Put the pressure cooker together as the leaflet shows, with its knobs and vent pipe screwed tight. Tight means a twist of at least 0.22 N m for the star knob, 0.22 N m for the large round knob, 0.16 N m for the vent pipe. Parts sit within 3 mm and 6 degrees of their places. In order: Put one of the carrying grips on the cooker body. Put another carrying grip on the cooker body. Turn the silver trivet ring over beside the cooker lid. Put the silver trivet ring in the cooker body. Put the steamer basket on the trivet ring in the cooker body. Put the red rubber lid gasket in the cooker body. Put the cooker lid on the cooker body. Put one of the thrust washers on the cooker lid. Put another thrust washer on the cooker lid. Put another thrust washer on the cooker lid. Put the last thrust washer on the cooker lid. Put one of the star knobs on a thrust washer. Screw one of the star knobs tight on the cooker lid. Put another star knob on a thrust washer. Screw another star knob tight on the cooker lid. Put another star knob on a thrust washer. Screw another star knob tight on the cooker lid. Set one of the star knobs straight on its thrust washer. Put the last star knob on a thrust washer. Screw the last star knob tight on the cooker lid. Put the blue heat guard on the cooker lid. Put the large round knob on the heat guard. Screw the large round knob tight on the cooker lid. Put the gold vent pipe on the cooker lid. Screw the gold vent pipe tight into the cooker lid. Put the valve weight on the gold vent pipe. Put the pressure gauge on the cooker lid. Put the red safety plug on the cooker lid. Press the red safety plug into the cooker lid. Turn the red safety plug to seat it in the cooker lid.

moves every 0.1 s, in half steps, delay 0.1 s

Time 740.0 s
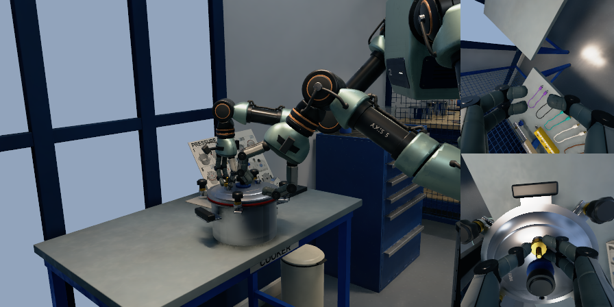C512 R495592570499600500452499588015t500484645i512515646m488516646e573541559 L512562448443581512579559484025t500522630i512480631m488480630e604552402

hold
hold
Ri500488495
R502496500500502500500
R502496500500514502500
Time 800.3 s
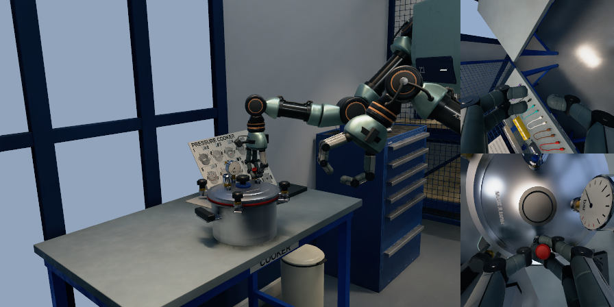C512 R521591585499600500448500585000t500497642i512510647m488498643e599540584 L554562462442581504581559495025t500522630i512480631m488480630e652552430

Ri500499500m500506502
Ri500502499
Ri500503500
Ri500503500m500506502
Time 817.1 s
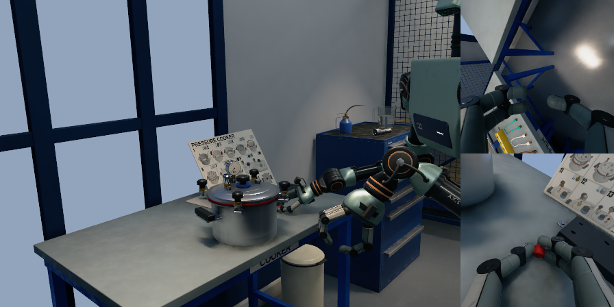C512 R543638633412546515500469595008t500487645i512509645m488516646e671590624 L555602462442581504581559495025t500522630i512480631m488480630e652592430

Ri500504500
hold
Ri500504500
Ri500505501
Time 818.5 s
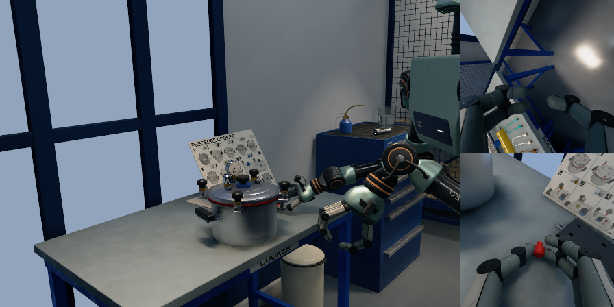C512 R543635633412546515500469595013t500488645i512519646m488516647e671587624 L554599462442581504581559495025t500522630i512480631m488480630e651589430

R502442498e501452506 L504444498e493454493
R502448500e502456504 L502448500e494456495
R502454500e500458500 L502456500e498458500
R502458500e500460500 L502460500e500460500
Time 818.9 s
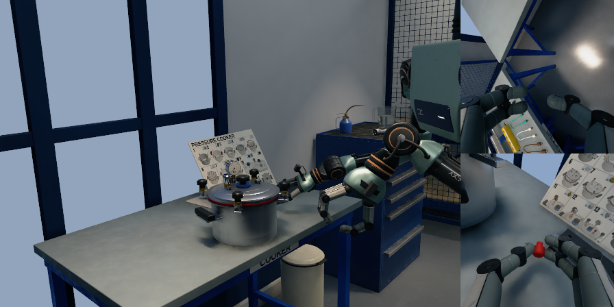C512 R543625632412546515500469595013t500488645i512519646m488516647e671578625 L555589462441581504581559495025t500522630i512480631m488480630e650580429

R502460500e500460498 L502460500e502460500
R502458500e500458498 L502458498e502458500
R502458500e500458498 L502458498e502458500
R502456500e500458500 L502456500e500458500
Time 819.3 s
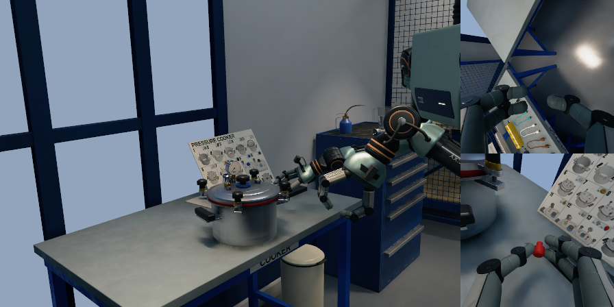C512 R543616633412546515500469595013t500488645i512519646m488516647e671569625 L555580462442581504581559495025t500522630i512480631m488480630e650571429

R502456500e500458500 L502456500e500458500
R502454498e500458500 L502454500e500456500
R502454498e500456500 L504454500e500456500
R502456500e500456500 L504456500e502456500
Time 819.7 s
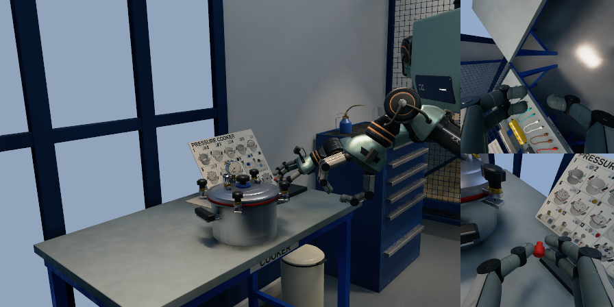C512 R543607633412546515500469595013t500488645i512519646m488516647e671560625 L554571462442581504581559495025t500522630i512480631m488480630e650562429

R502460500e500458498 L502462498e504458502
R502468500e499462492 L502468498e509460507
R502480498e499476494 L502480500e507474507
hold
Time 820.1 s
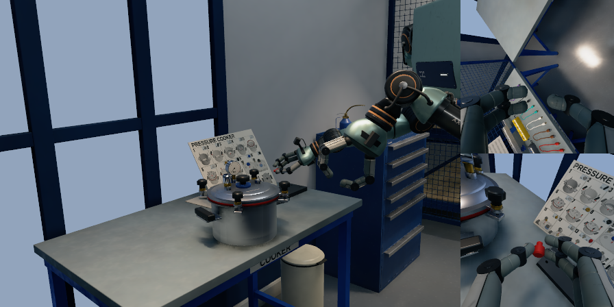C512 R543600633412546515500469595013t500488645i512519646m488516647e671552624 L555563462442581504581558495025t500522630i512480631m488480630e651553429

hold
hold
hold
hold
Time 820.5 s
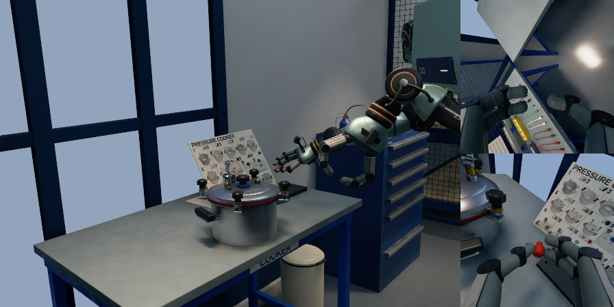C512 R543599632412546515500469595013t500488645i512519646m488516647e671550624 L554563462442581504581559495025t500522630i512480631m488480630e652552430

R497484490496502498500 L504498498
R490472479488504495500
R481468464475508488500
R478476456464510481500
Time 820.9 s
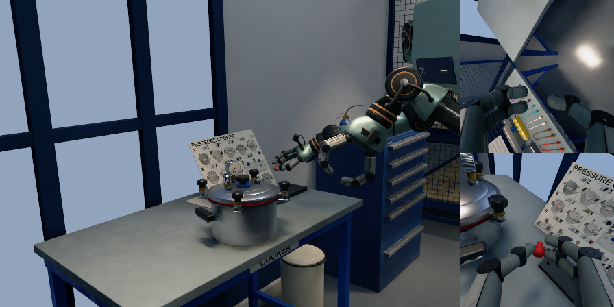C512 R542596630413548514501472596013t500488645i512519646m488516647e670551624 L555563462442581504581559495025t500522630i512480631m488480630e652552430

R476478454456514476500
R479482460454516472500
R481484466455518470500
R483484470457520470500
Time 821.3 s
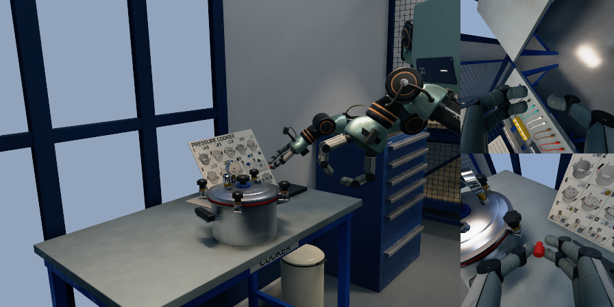C512 R537592621424564506508501600013t500488645i512519646m488516647e661553622 L555563462442581504581559495025t500522630i512480631m488480630e652552430

R485486471459522470500
R485486471459522468500
R484486472461522468500 L502498500
R482486472463524467500
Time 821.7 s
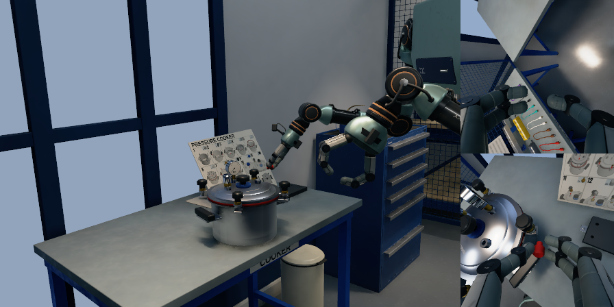C512 R533590614440580494527527593013t500488644i512519646m488516647e647554620 L555563462442581504581559495025t500522630i512480631m488480630e652552430

R482488472465526465500
R482488472467528463500
R483486470469528461500
R483488470471526463500
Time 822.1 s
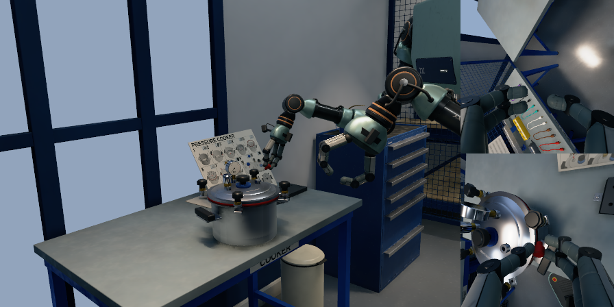C512 R530587608459589481552540576013t500488644i512519646m488516647e631552617 L555563462442581504581559495025t500522630i512480631m488480630e652552430

R483486470471528461500
R483486470474528459500
R479484466476528458500
R477486462478528458500
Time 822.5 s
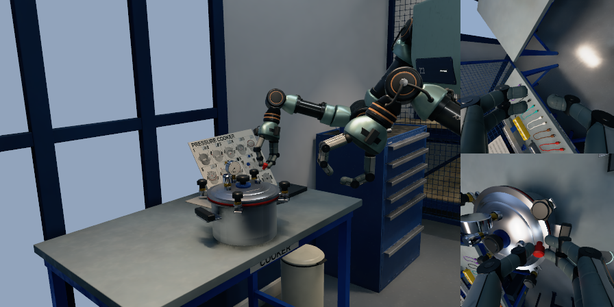C512 R526585602480593468576535555013t500488644i512519646m488516647e615547612 L555563462442581504581559495025t500522630i512480631m488480630e652552430

R474486457482526458500
R472488451483524460500
R476500454490516475500
R483514462497506490500
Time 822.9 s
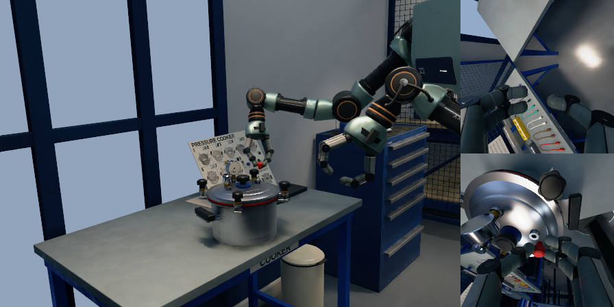C512 R520583592501590456593516535013t500488644i512519646m488516647e598537606 L554563462442581504581559495025t500522630i512480631m488480630e652552430

R494522479500502498500
R501522492
R504516500
hold
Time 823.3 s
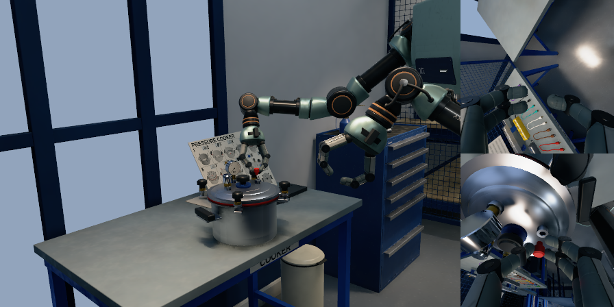C512 R517587587505589455594511531013t500488644i512519646m488516647e594534602 L555563462442581504581559495025t500522630i512480631m488480630e652552430

hold
hold
R504500502
R506504505
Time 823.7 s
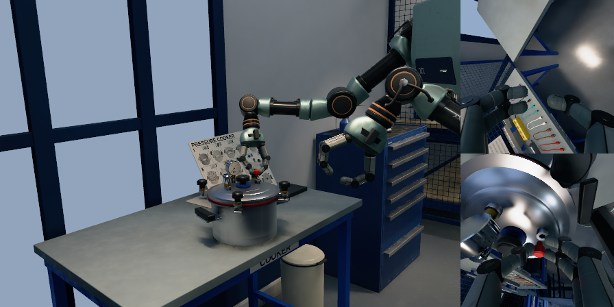C512 R517588587504589455594511531013t500488644i512519646m488516647e594534602 L554563462442581504581559495025t500522630i512480631m488480630e652552430

R506506505
R506508503
R504506502
R504504500
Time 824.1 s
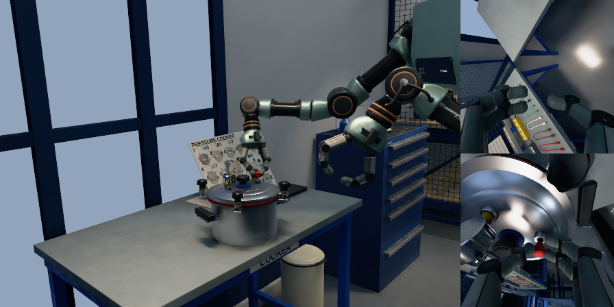C512 R518590588504589455594511531013t500488644i512519646m488516647e595535603 L555563462442581504581559495025t500522630i512480631m488480630e652552430

R502500500
hold
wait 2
R504498498
R504500498
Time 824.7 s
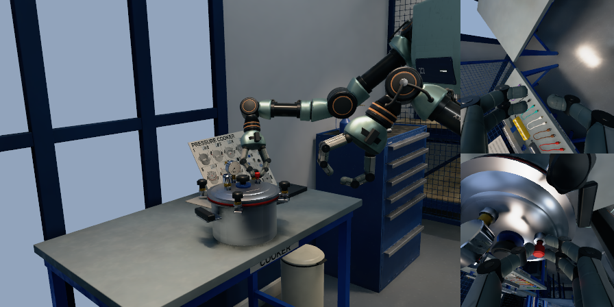C512 R518590588504589455594511531013t500488644i512519646m488516647e595535603 L555563462442581504581559495025t500522630i512480631m488480630e652552430

R504502500
R504502500
R502502500
R502504500
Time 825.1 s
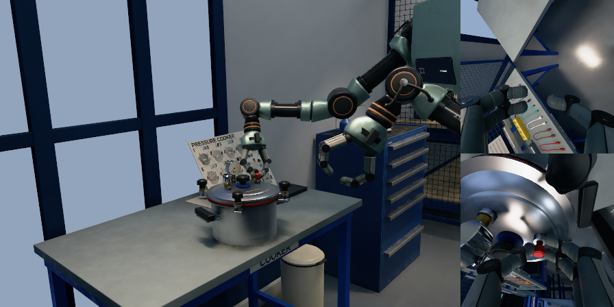C512 R518591588504589455594511531013t500488644i512519646m488516647e595535602 L555563462442581504581559495025t500522630i512480631m488480630e652552430

R502504502
R504504500
hold
hold
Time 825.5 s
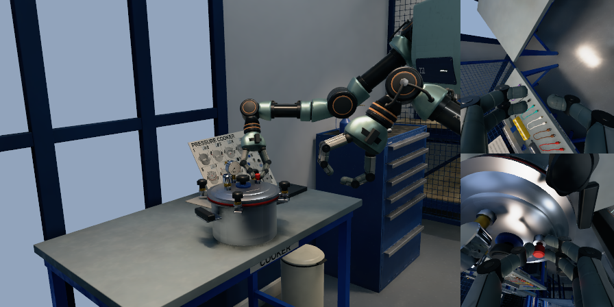C512 R518592588504589455594512531012t500488644i512519646m488516647e595534602 L555563462442581504581559495025t500522630i512480631m488480630e652552430

hold
R502502500
R502504500
hold
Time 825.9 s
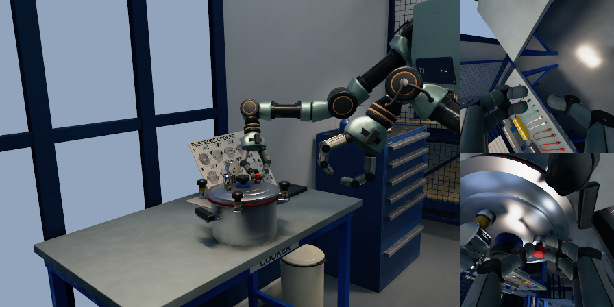C512 R518592588504589455594512531012t500488644i512519646m488516647e595534602 L555563462442581504581559495025t500522630i512480631m488480630e652552430

R504504500
hold
hold
hold
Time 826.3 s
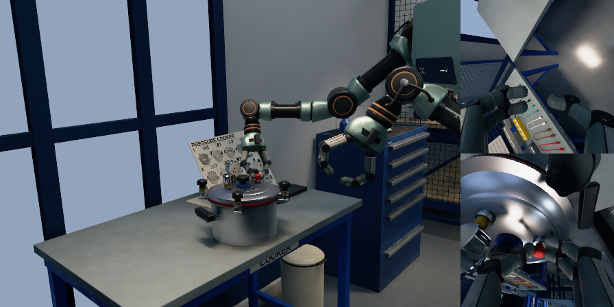C512 R518592588504589455594512531012t500488644i512519646m488516647e595534602 L555563462442581504581559495025t500522630i512480631m488480630e652552430

R504502500t500502499i500501500m500496499
R506502501t500499500i500500499m500499500
R506500501t500499500i500502500m500502500
R504498500t500498500i500503500m500503500
R504490500t500497500i500505501m500504500
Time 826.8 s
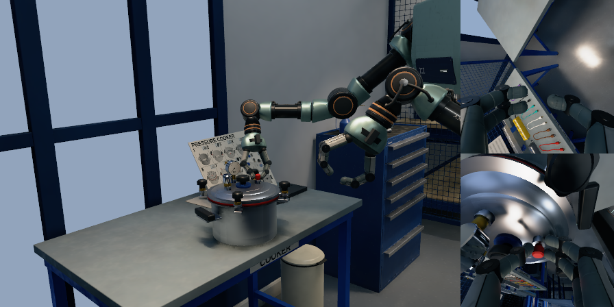C512 R518592588504589455594512531015t500486645i512519646m488516647e595535602 L555563462442581504581559495025t500522630i512480631m488480630e652552430

R504482500502500500500t500497500i500502500m500504500
R506476499510498503500t500496500i500499500
R506476497522496504500t500496500
R509480495532494505500t500496501
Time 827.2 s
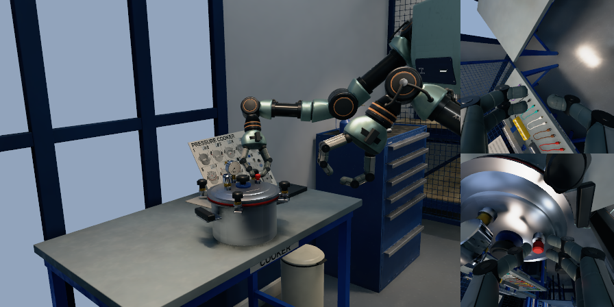C512 R519589588504590457594511532022t500483645i512522646m488521647e596536602 L554563462442581504581559495025t500522630i512480631m488480630e652552430

R509482493538494505500
R511484491542492506500
R509484491542492504500t500499500
R511488493534494503500
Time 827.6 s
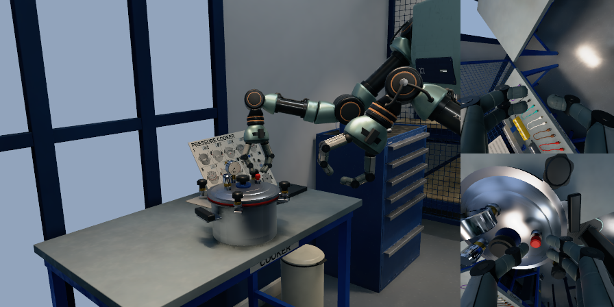C512 R520586587501598482592506538025t500479645i512521646m488521647e599540593 L555563462442581504581559495025t500522630i512480631m488480630e652552430

R510488495526496502500t500499500
R508494499514498501500
R504496500
R502498502502500500500
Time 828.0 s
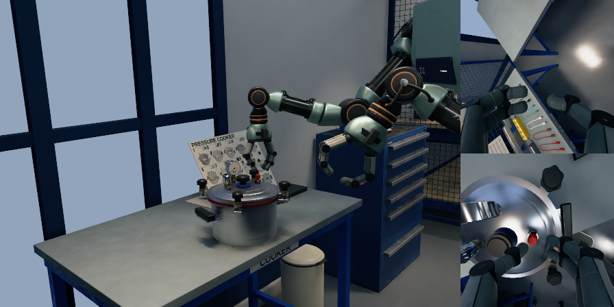C512 R522584586500600501591500542026t500478645i512521646m488521647e600542585 L555563462442581504581559495025t500522630i512480631m488480630e652552430

hold
hold
R502500502t500504500i500497501m500495500
R504502502t500505500i500496501m500494500
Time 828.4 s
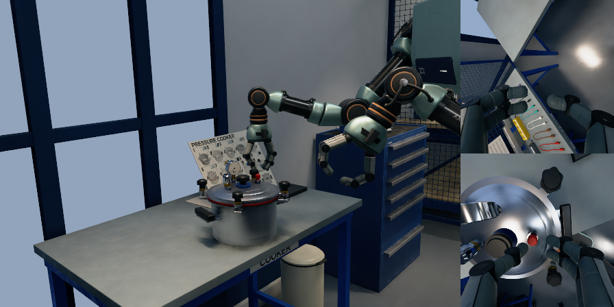C512 R521585586500600502591499542026t500478645i512521646m488521647e600542585 L554563462442581504581559495025t500522630i512480631m488480630e652552430

R504502504t500505500i500496500m500494500
R504504502t500505500i500494500m500494500
R502508502t500505500i500494500m500494500
R502510500t500505500i500495500m500494500
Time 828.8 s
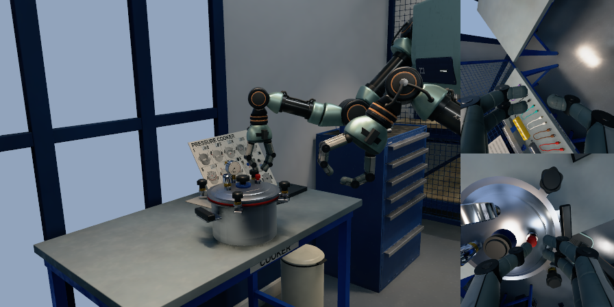C512 R522586587500600502591499542013t500485645i512515647m488514647e600542585 L555563462442581504581559495025t500522630i512480631m488480630e652552430

R502510502t500505500i500494500m500494500
R502508502t500505500i500494500m500494500
R502508500t500505500i500494500m500494500
R504510500t500504500i500494499m500496499
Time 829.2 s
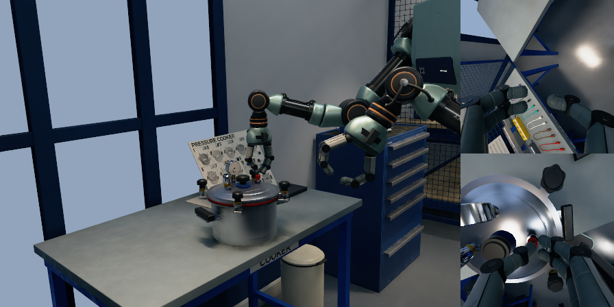C512 R521587587500600502591500542000t500491645i512509647m488507647e601542585 L555563462442581504581559495025t500522630i512480631m488480630e652552430

R504512500t500502499i500497498m500496498
R502514502t500508496i500492496m500491496
R502514502t500515492i500487494m500486494
R504514502t500519490i500485493m500484492
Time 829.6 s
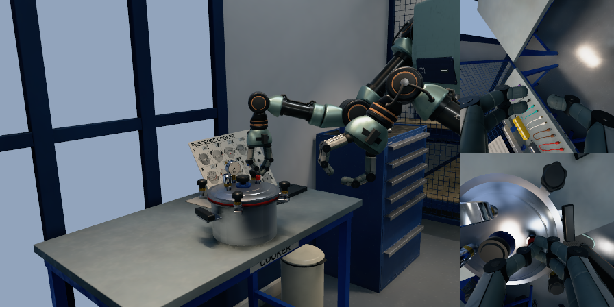C512 R521589587499600502591500542000t500497643i512502644m488501645e601542585 L555563462442581504581559495025t500522630i512480631m488480630e652552430

Rt500512493i500490495m500490494
R502504502t500503499i500496499m500498499
Rt500494504i500504503m500506503
Rt500484509i500512507m500514507
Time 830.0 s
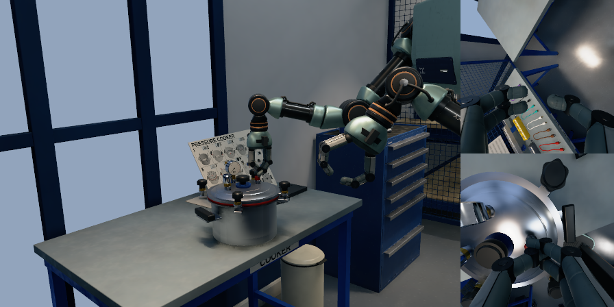C512 R521591587500600502591500542000t500510637i512492640m488491640e601543585 L555563462442581504581559495025t500522630i512480631m488480630e652552430

R504502500
hold
hold
hold
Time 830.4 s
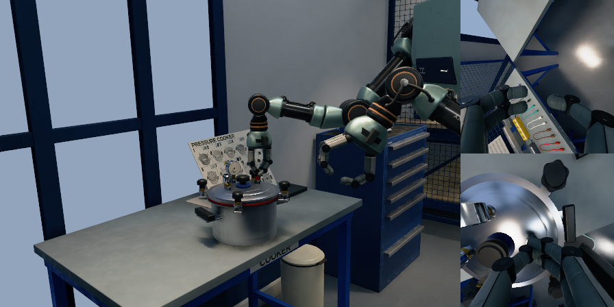C512 R521590587499600502591500542000t500502642i512497644m488497643e601543585 L555563462442581504581559495025t500522630i512480631m488480630e652552430

Rt500516490i500487492m500488493
Rm500484491
Rt500471504i500503501m500503501
Rt500471504i500496500m500496500
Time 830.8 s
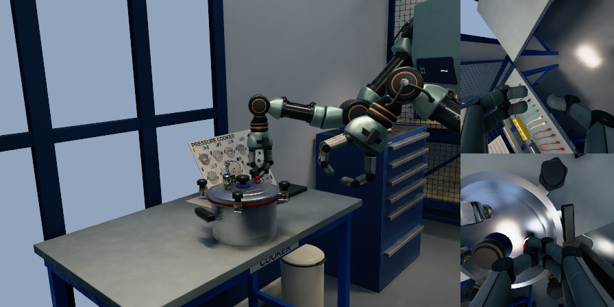C512 R522591587500600502591499542000t500509638i512493641m488493641e601543585 L555563462442581504581559495025t500522630i512480631m488480630e652552430

Rt500469505i500504503m500504503
Rt500495497i500492495m500492495
Rt500505496m500492495
Rt500507497
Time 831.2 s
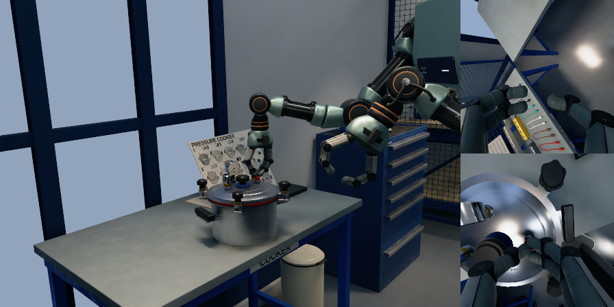C512 R522590587499600502591500542000t500483641i512492641m488492641e601543585 L555562462441581504581559495025t500522630i512480631m488480630e652552430

Rt500503499m500497499
Ri500499500
Rt500494506i500516508m500516508
hold
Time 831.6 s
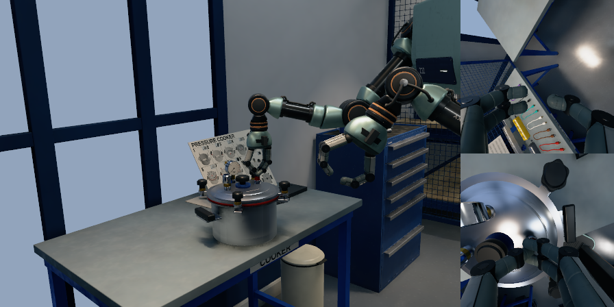C512 R521590587499600502591500542000t500488640i512489638m488488639e601543585 L555563462442581504581559495025t500522630i512480631m488480630e652552430

Rt500495505
Rt500500502i500506503
Rt500502500i500499500m500499500
Rt500510496i500491496m500491496
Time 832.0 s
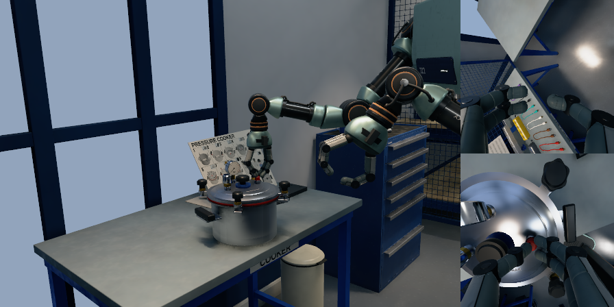C512 R521590586499600502591500542002t500484645i512504646m488503646e601543585 L555563462442581504581559495025t500522630i512480631m488480630e652552430

Rt500518491i500485492m500485492
Rt500519491i500485492m500484492
Ri500489494m500488494
R508502505500500498500i500494497
